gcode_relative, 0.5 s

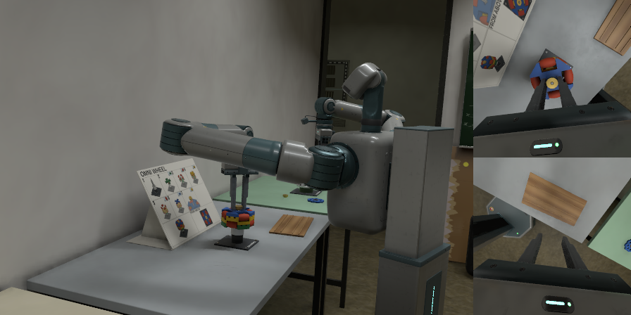R 421 -314 255, 0 0 -100, 66 -75 0, 52. L 491 118 143, 0 0 -100, -48 -88 0, 29. Base. Camera -628 1360 540, 67 -73 -13, -73 -68 4

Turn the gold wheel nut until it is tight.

T2 G91 G1 X0.0 Y-0.5 Z0.1 A0.0 B-0.1 C-31.2 S43.9
